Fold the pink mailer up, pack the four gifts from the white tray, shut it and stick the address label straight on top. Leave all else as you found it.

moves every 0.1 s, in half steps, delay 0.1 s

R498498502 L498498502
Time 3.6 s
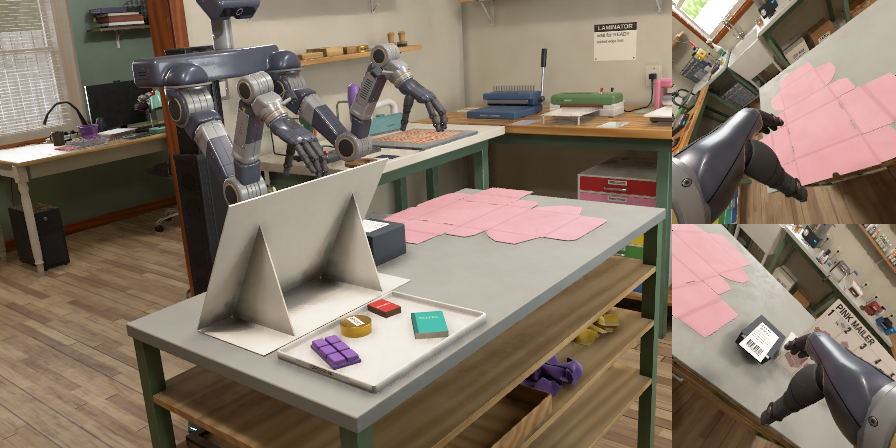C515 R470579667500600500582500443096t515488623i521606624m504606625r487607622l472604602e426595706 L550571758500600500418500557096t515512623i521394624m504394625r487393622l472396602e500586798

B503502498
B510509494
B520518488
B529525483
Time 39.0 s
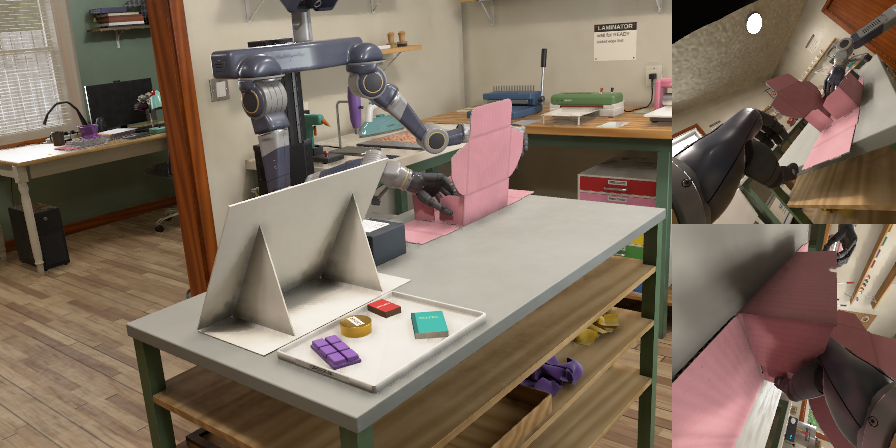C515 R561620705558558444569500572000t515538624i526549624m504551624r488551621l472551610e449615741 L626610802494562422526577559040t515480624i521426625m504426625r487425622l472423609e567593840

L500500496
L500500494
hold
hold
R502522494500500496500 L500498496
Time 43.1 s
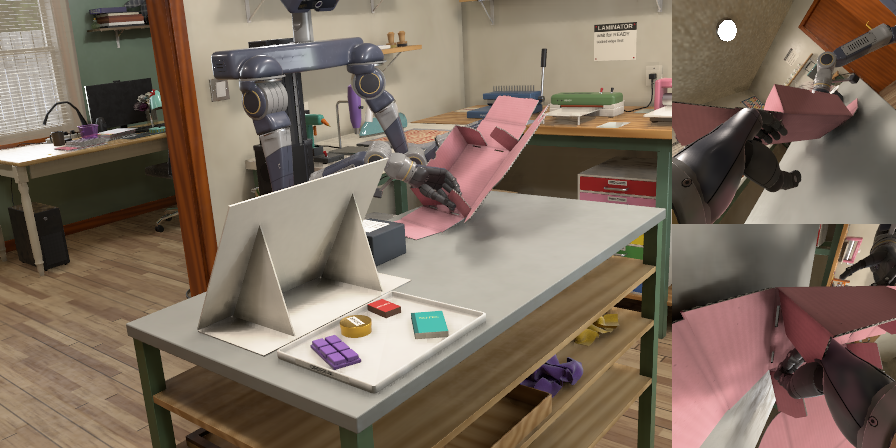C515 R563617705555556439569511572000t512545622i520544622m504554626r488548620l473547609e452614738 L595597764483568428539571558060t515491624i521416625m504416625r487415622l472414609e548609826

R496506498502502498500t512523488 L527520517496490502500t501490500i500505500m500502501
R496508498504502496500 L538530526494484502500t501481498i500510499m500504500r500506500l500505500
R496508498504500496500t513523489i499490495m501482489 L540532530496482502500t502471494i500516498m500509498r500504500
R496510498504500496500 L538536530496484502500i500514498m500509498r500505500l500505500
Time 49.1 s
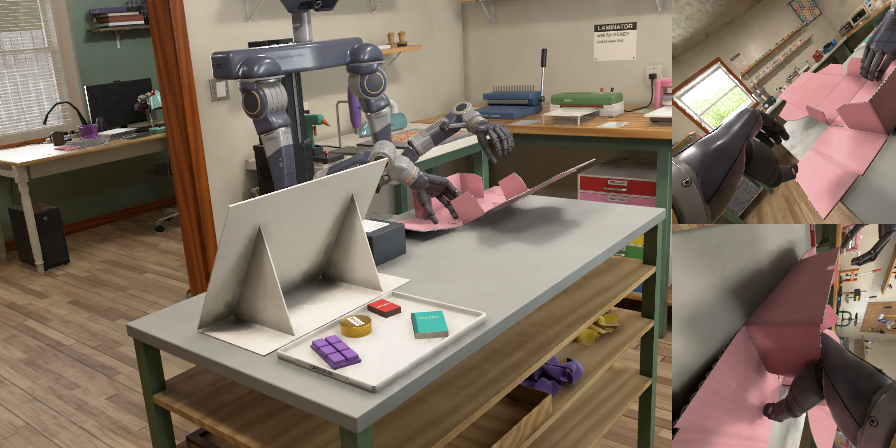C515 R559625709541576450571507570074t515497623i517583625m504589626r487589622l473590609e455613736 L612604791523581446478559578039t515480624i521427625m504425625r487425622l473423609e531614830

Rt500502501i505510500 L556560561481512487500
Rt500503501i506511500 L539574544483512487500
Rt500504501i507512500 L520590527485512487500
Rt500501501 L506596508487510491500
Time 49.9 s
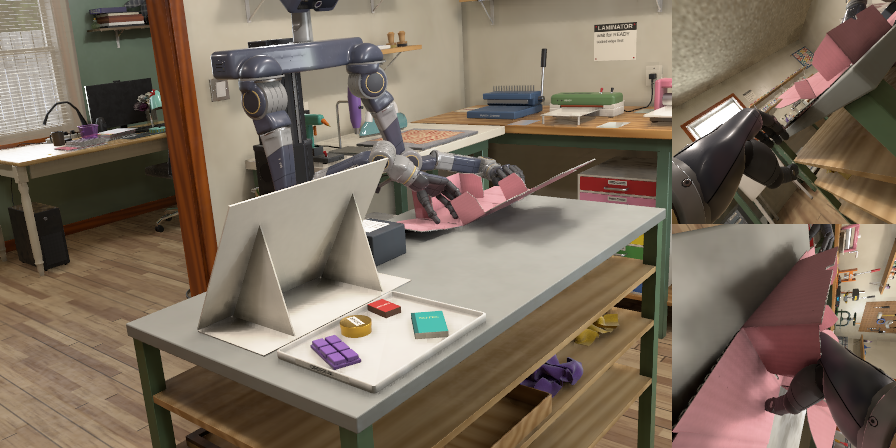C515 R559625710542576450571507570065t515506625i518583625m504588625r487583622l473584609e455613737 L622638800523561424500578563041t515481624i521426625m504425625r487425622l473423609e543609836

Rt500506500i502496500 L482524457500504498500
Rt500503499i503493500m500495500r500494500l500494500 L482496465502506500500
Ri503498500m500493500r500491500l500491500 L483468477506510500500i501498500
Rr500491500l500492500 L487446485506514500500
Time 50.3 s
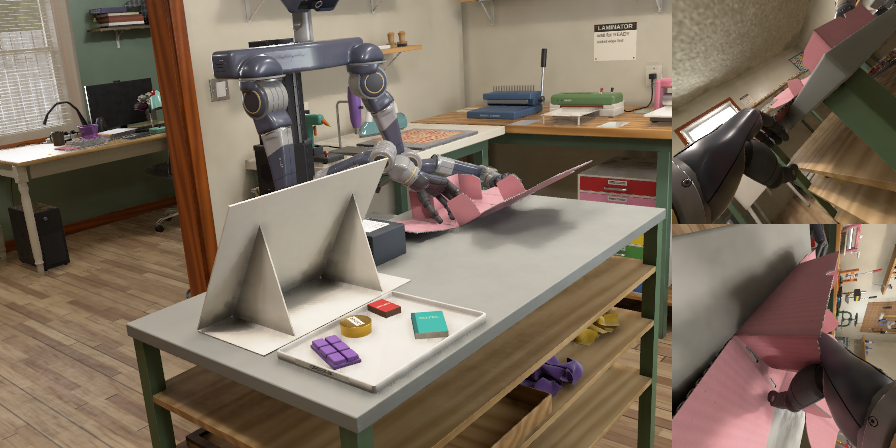C515 R559625710541576450571507570047t515515625i519570624m504583625r487579622l473580609e455613737 L619640793521560423504578562040t515481624i520428625m504425625r487425622l473423609e543610834

Ri502503502m500495501r500493500l500494500 L489436487504520500500i502497500
Ri502503502l500496500 L489426483502526498500i502497500e525488513
Rm500497500r500497500l500497500 L487416477502530498500i502497500
L482412471502532500500
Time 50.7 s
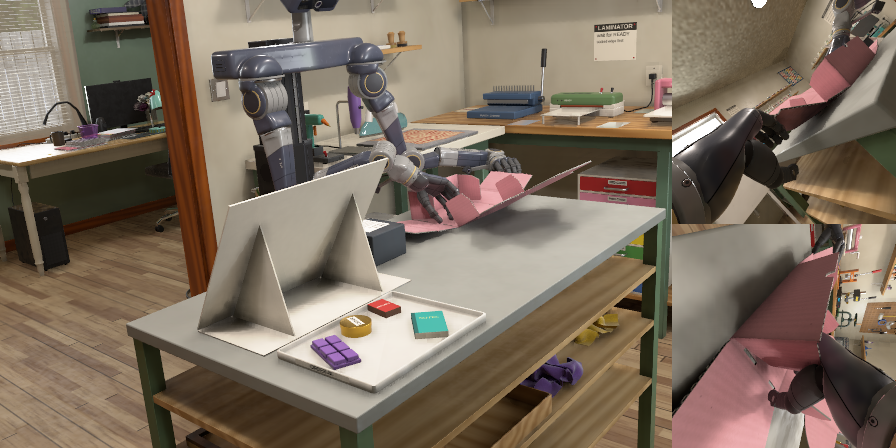C515 R559625710541576450571507570042t516515624i519568624m504577626r488570622l473572609e455613737 L617625790508561421515577562041t515481624i521426625m504425625r487425622l473423609e545609835

Rt499499500m500499500 L476416465500534500500t500502500i500496500m500498500r500498500l500498500
L470422462502530500500t500503500i500495500m500497500r500497500l500497500
L464428460506520498500t500502500r500498500
Rt500499500 L457438456506516496500t500504500i500493500m500496500r500496500l500495500
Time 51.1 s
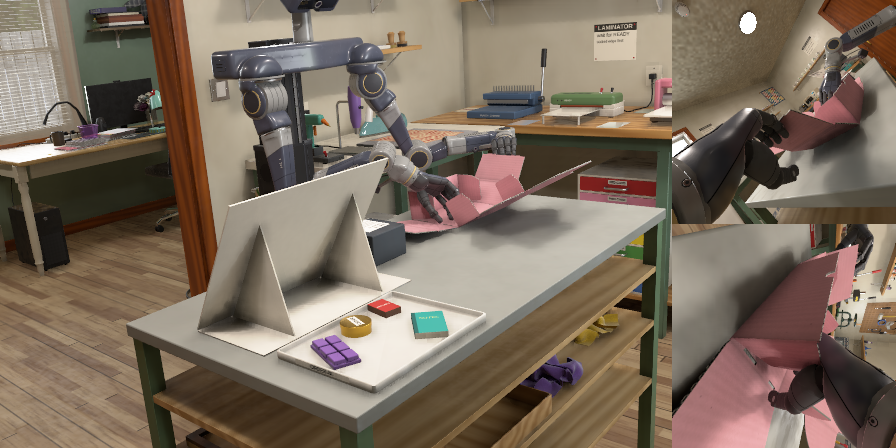C515 R559625710541576450571507570042t515515624i519568624m504576625r488569622l473571609e455614737 L611608782490563423529576559045t515483624i522422625m504423625r487423622l473421609e552605835

L453450451504514498500t500502500i499495500m500498500r500498500l500498500
L451462449504512498500t500506500i499492500m500495500r500494500l500496500
L451472449504512498500t500502500i499496500m500498500r500498500l500499500
L459480454504510498500t500505500i500493500m500495500r500496500l500495500e494504494
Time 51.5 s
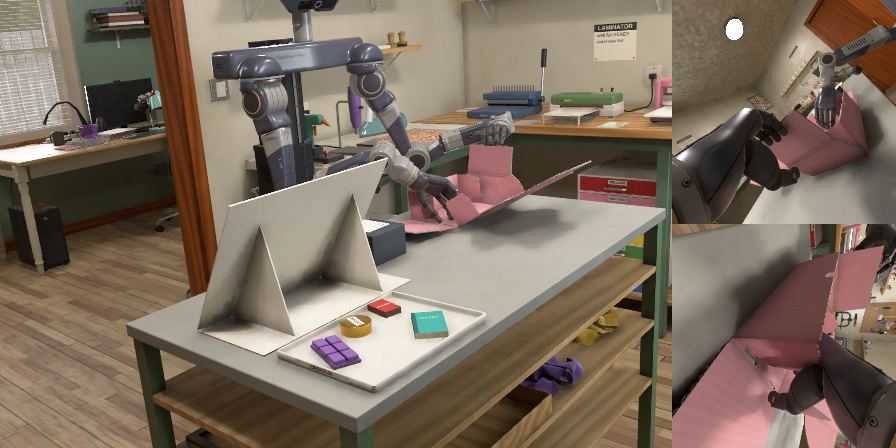C515 R559625710541576450571507570043t515514624i519568624m504576625r488569622l473571609e455614737 L601598772484567427537572558055t515487624i521416625m504419625r487418622l472417609e551606831

L472488466502506498500m500497500l500497500
L485496483500504498500i500495500
L494498492r500499500
Li500499500
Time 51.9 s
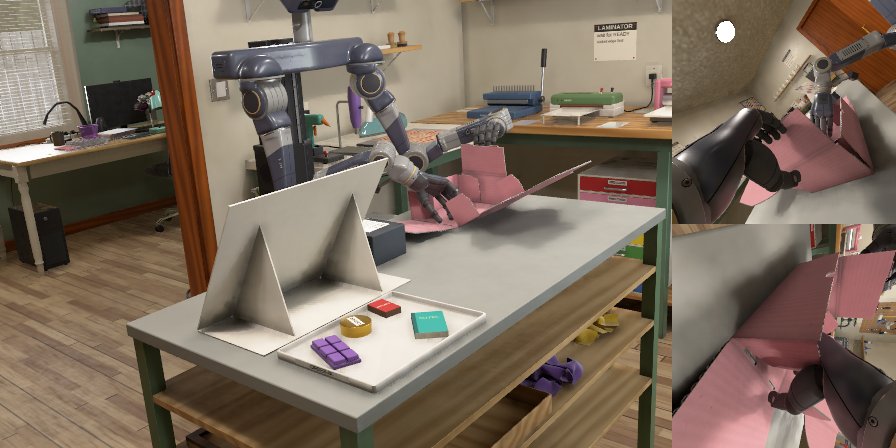C515 R559625710542576450571507570043t515514624i519568624m504576625r488569622l473571609e455614737 L596596766482568429541571558062t515491624i521412625m504416625r487416622l472413609e550607830

L498498500500500500500i500501500
L498500500
L494506492i500502500
L489514483500502500500t500498500i500501500m500502500r500502500l500502500
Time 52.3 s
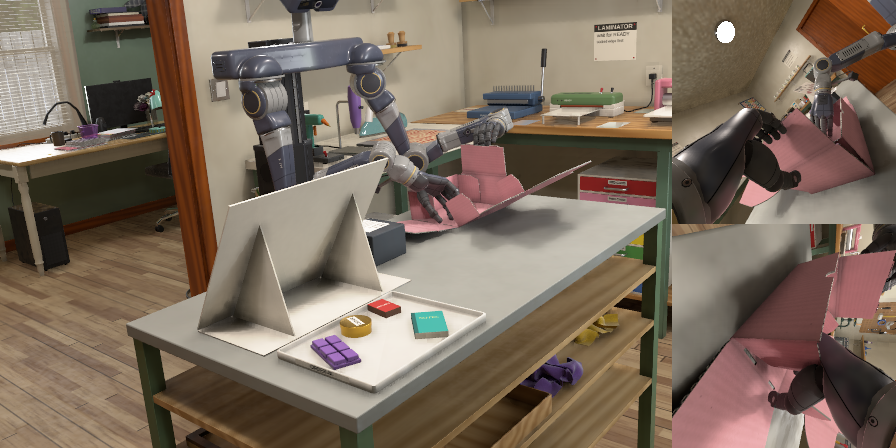C515 R559625710542576450571507570043t515514624i519568624m504576625r488569622l473571609e455614737 L595596766482568429540571558062t515491624i521413625m504416625r487416622l472413609e550607830

L504514500498500502500t500497500i500505500m500503500l500503500
L530510534496492504500t501495500i500502500m500501500r500504500l500504500
L547518557496488502500t501485499i500507500m500504499r500504500l500504500
L552530561494486502500t502476496i500511499m500507499r500505500l500504500
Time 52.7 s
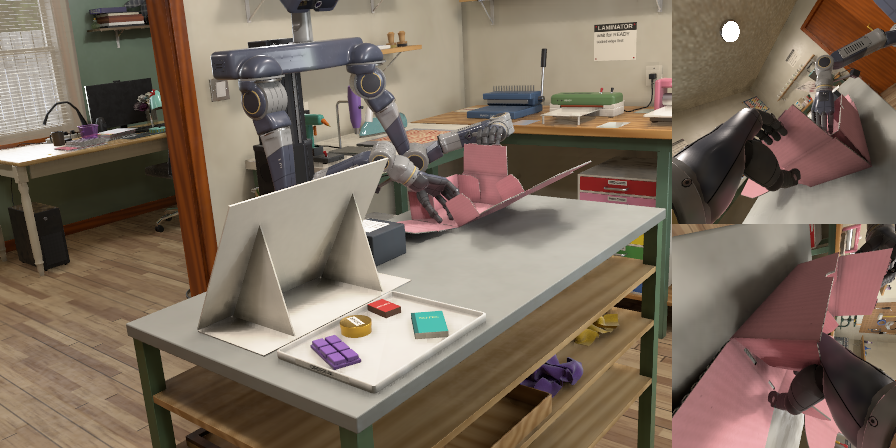C515 R559625710542576450571507570043t515514624i519568624m504576625r488569622l473571609e455613737 L599599769483566427537573557055t515487624i521417625m504418625r487418622l472417609e550607830

L547540557494486502500t502475495i500514499m500508499r500504500l500504500
L543548554496486504500t502476494i500515498m500510499r500506500l500506500
L537536556504478502500t500490498i500509499m500508499r500505500
L530516564514466499500t499498500i500506499m500507499
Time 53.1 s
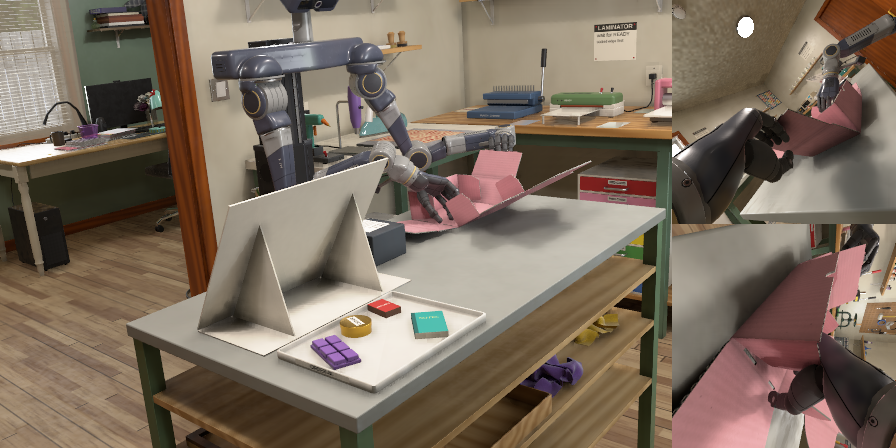C515 R559625710542576450571507570043t515514624i519567624m504576625r488569622l473571609e455614737 L610608782490563423528576558013t517458619i521433624m504428624r487425622l472423609e552606833

L517484555522462503500t499505502i500501500m500503500
L504452530529462510500t499512504i500497501m500500501r500501500l500501500
L486426501533464516500t499521505i500490502m500493502r500498500l500497500e478508507
L471410476533466520500t499515504i500495502m500497502r500502500l500502500e492502506
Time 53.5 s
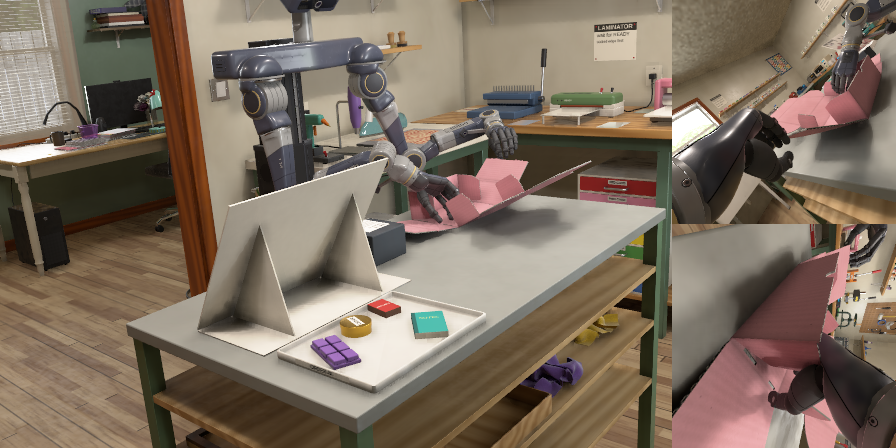C515 R559625710541576450571507570043t515514624i519567624m504576625r488569622l473571609e455614737 L614603792507576436505564577017t516464622i521434624m504432624r487427622l472425609e547608836

L455420454531466522500t499517502i500489501m500491501r500494500l500494500
L444442437531464520500t500504500i500498500m500498500r500499500l500501500
L431468422531464518500t500509500i500492500m500492500r500492500l500493500
L419488410529464516500t500501500i500498500m500497500r500498500l500494500
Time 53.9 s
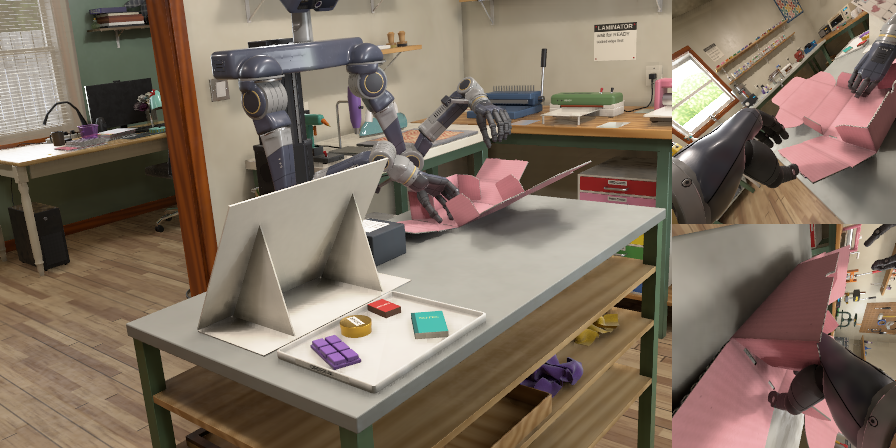C515 R559625710541576450571507570043t515514624i519568624m504576625r488569622l473571609e455613737 L604588782508591460474541587041t515481624i521425625m504425625r487424622l472423609e546608836

L409502407529464514500t500509500i500492500m500492500r500492500l500492500
L405508409529466512500t500512500i500489500m500489500r500489500l500490499
L405512417525468511500
L410514425523470511500e539482452
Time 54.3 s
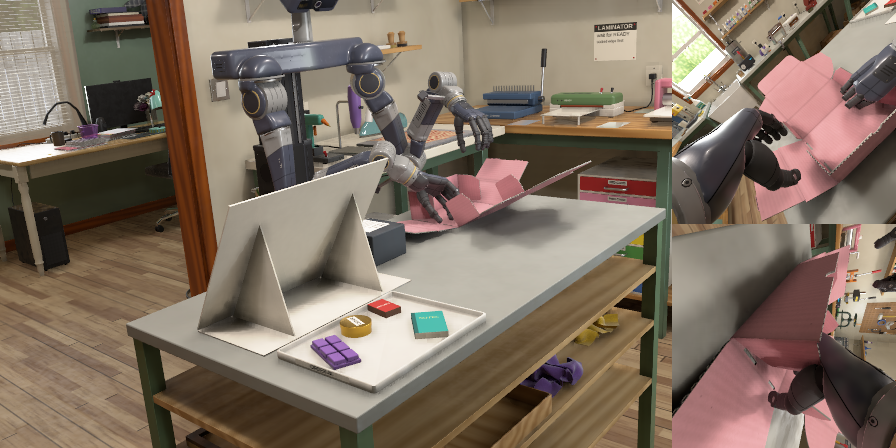C515 R559625710542576450571507570043t515514624i519568624m504576625r488569622l473571609e455613737 L584590762505598483448517584062t515491625i521415626m504414626r487414622l472411609e546609828

L420530430521474509500
L430552438516480507500
L443574453510486505500
L460592470506492504500
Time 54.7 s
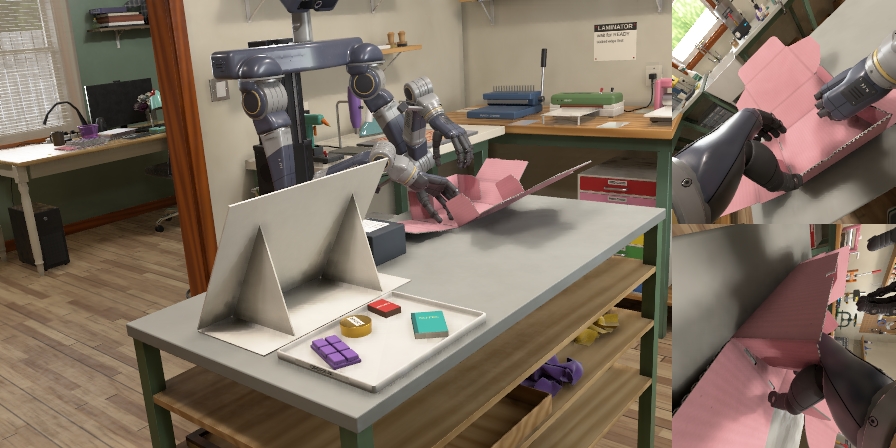C515 R559625710542576450571507570043t515514624i519568624m504576625r488569622l473571609e455613737 L566599748501600498433502575070t515496625i521411626m504411626r487410622l472409608e550607818

L477598485504496504500
L490598495502500504500
L498584496504500506500
L502564496509500510500
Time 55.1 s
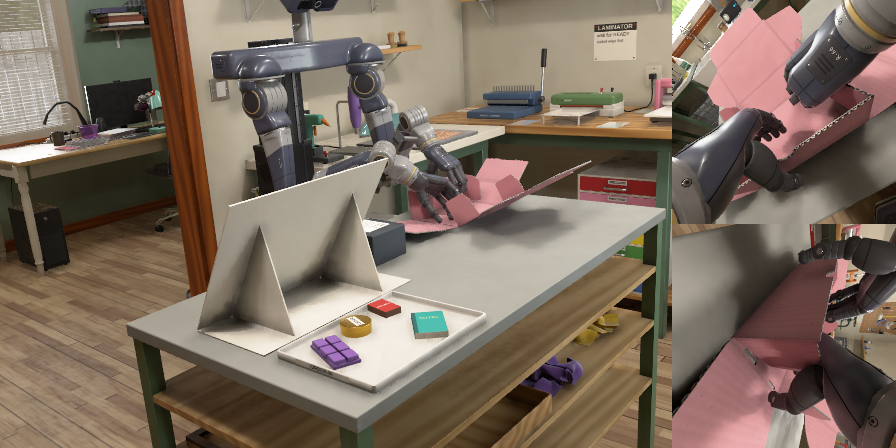C515 R559625710542576450571507570043t515514624i519568624m504576625r488569622l473571609e455613737 L562620745497600501431497573070t515496624i521411626m504411626r487410622l472409608e532614823

L504538496511500511500
R496516502498498504500 L504516496513500511500e549490489
L502516498511500511500
L502516500509500510500i501498500
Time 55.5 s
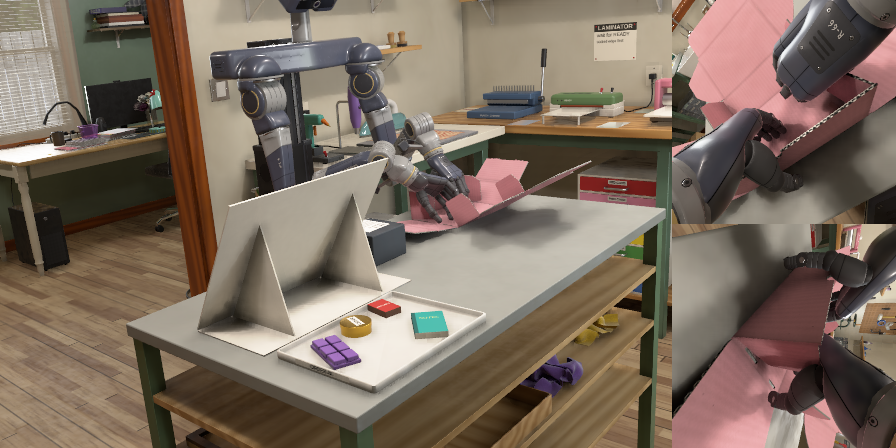C515 R559625710542575449571508570043t515514624i519569625m504576625r488569622l473571609e455613737 L562625744492599507432489572069t515496624i520413625m504413625r487410622l472409608e534613823

Li501497500m500497501
Lm500496501
R498516500 Lt499499500i501496500
R500502494506500508500t500505500i502501501m500499500 Lm500495501
R501480486515498513500t501510499i502498500m500498499 Lt499498500i501495500
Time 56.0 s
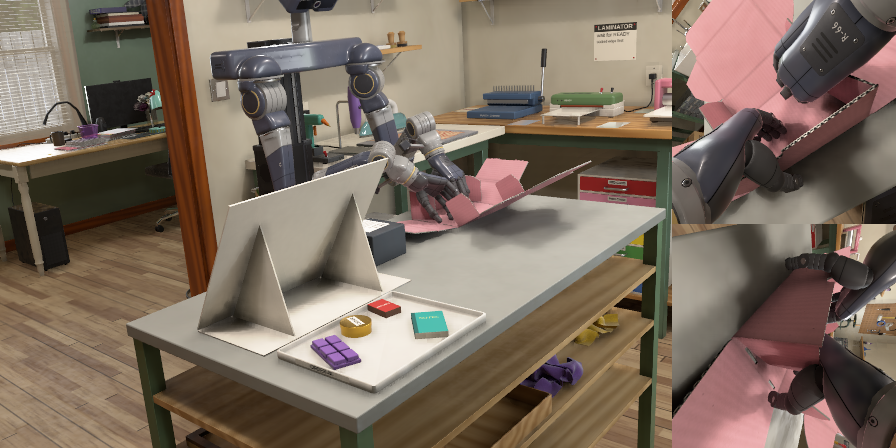C515 R559625710542575450571508570043t515514624i519568625m504576625r488569622l473571609e455614737 L562625744491599507432488572069t515496624i521413625m504413625r487410622l472409608e536613823

R510462471519498513500t501522497i501489498m500493499r500501500 Lm500494501
R520454461521500513500t502529493i500484496m500490498r500496500l500496500e564468456 Li501494500
R526460458519498511500t499498501i500502501m500500501r500498500l500498500 Lt500499500m500493501
R532470458517498509500t499495503i500502502m500496501r500495500l500495500
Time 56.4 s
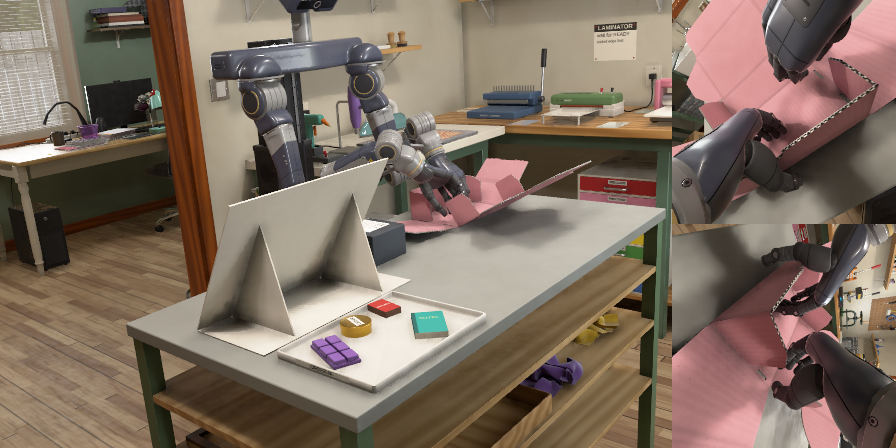C515 R560619705535585461570504572016t516534622i521560623m504570624r488569622l473571609e465609729 L562625744491599508432488572068t515495624i521413625m504413625r487410622l472409608e536613823

R536482456515500509500t498492504i500502502r500495500l500495500 Li501493500m500493501
R538490458512500507500m500493500r500495500l500495500 Lm500492501
R526496470t498504500i500498500m500495500l500496500
R511498487502500500500m500495500l500498500
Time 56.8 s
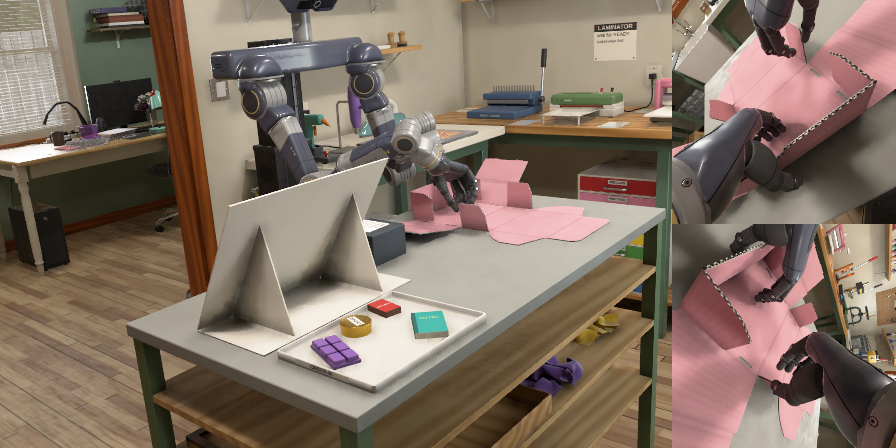C515 R567614696529591471569501573017t518531624i521561625m504566625r488562622l472565609e477600720 L563624744491599508432489572073t515495624i521407625m504408625r487410622l472409608e536613823

Rt499506498i500497499m500499499 L494518504i502500501m500498502
Rt501512496i500493498m500498498r500495500l500496500 Li502501501m500499502
Rt500503500i500496500m500495500l500495500 Lt500497500i501501500m500499501r500503500l500502501
Rm500497501r500495500l500495500 Lt500492500i500505500m500502500
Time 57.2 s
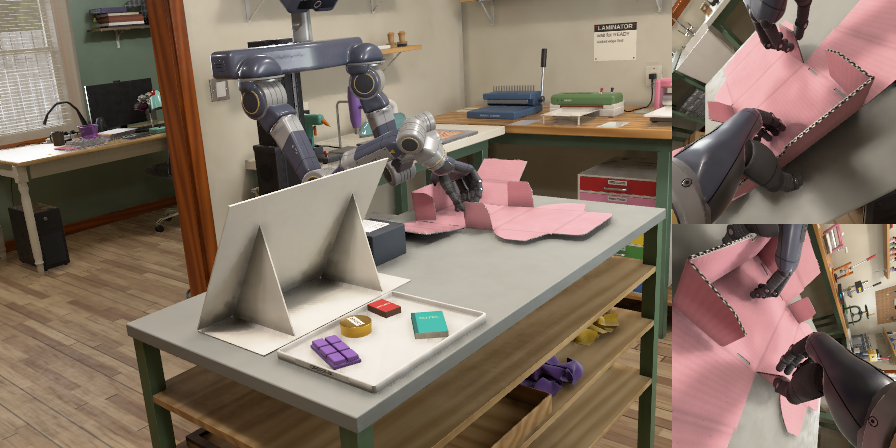C515 R569614694529592472569500573008t516537623i521557624m504562624r488560622l472562609e478599719 L563624744492599508431489572074t515495624i521406626m504407625r487410622l472409608e536613822

Rt499492502i500504501m500497501r500495500l500495500 Lt500492500m500503500
Rm500495500r500495500l500495500 Li500505501
Rr500495500
Rm500495500r500497500 Lt500500501m500502501
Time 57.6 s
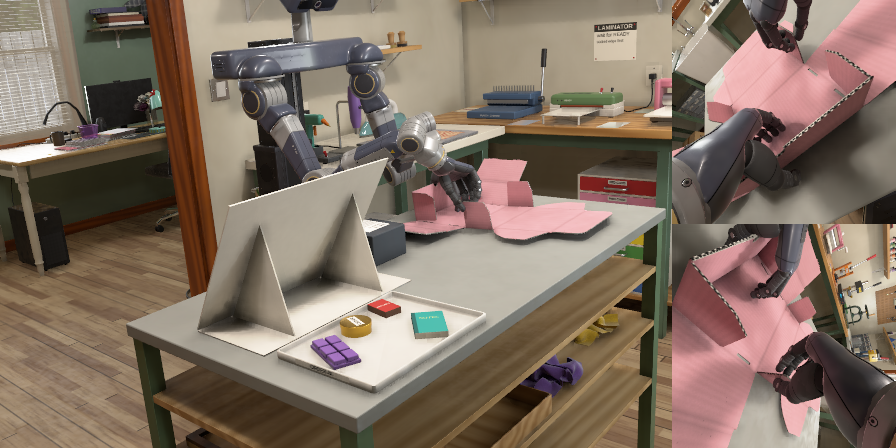C515 R569614694529592472569500573010t515533624i521559625m504557625r487554622l472555609e478599719 L563625744491599507432489572067t516489624i520407625m504408624r487413622l472411609e536613823

Rt500503500i500499500m500499500r500500499l500501500 Lt500502501i501503501m500501501
Rt501516495i500493497m500497498r500501500l500501500 Lt500503500i501503500
Rt500505500i500496500m500497500r500499500l500499500 Lm500500501
Rt500499501r500500501
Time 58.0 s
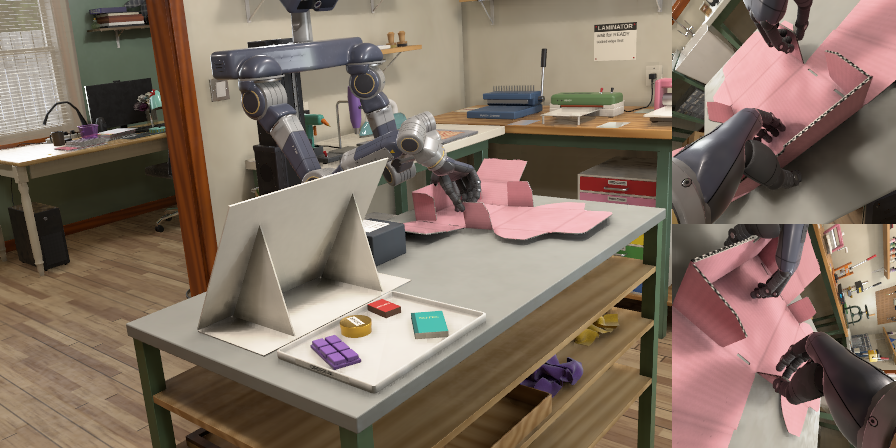C515 R569614694529592472569500573005t515536624i521558625m504553625r487552621l472554609e478599719 L563624744491599507432489572069t516491625i520407625m504408625r487413622l472411609e536613823

R500500502t500496501m500501500
R502500502i500497500 Lt499500500i501502501
Ri500496500
Ri500496500r500500499 Lt500501500
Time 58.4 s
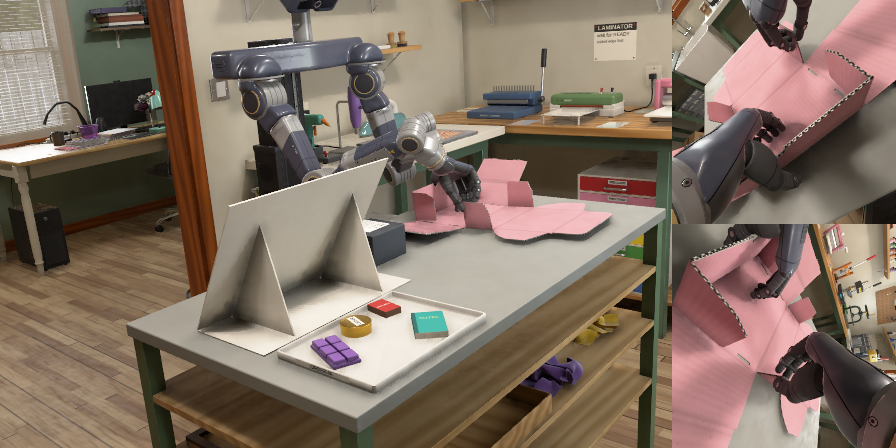C515 R569614695529592472569500573005t515534624i521555625m504553625r487552622l472553609e478599719 L563625744491599507432489572070t516492624i520406625m504408624r487413622l472411609e536613822

Rt501507498i500498499m500499499r500498499 Lt500501500
Rt502520493i499493496m500495498r500497499
Rt500497500i500511500m500509500r500507499l500512500
Rt500486501i500515501m500514501r500519500l500518500 Lt500498500
